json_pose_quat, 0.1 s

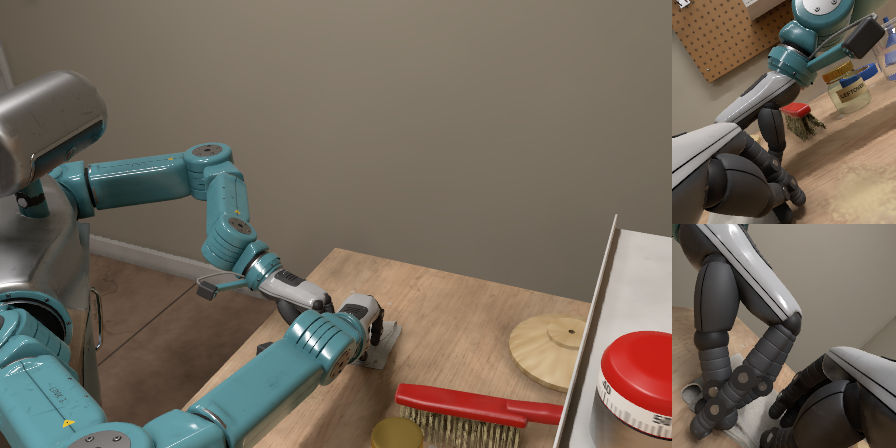R 576 -227 23, 27 30 -91, 61 68 41, 11, tips 15 34 125, 21 60 125, 4 60 125. L 510 -217 18, 14 -44 -89, -72 57 -39, 0, tips 14 -59 119, 22 -46 124, 5 -40 121. Camera 330 -939 642, 25 84 -48, 95 -31 -5
{"right": {"position": [0.576, -0.227, 0.023], "rotation": [0.075, 0.351, 0.913, 0.194], "gripper": 0.011, "thumb": [0.015, 0.034, 0.125], "index": [0.021, 0.060, 0.125], "middle": [0.004, 0.060, 0.125]}, "left": {"position": [0.510, -0.217, 0.018], "rotation": [0.029, 0.401, -0.885, 0.234], "gripper": 0.000, "thumb": [0.014, -0.059, 0.119], "index": [0.022, -0.046, 0.124], "middle": [0.005, -0.040, 0.121]}}

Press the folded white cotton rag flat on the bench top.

{"right": {"position": [0.576, -0.227, 0.021], "rotation": [0.074, 0.351, 0.913, 0.194], "gripper": 0.015, "thumb": [0.015, 0.030, 0.126]}, "left": {"position": [0.510, -0.217, 0.016], "rotation": [0.029, 0.401, -0.885, 0.233], "thumb": [0.016, -0.057, 0.121], "index": [0.020, -0.040, 0.121], "middle": [0.005, -0.043, 0.123]}}
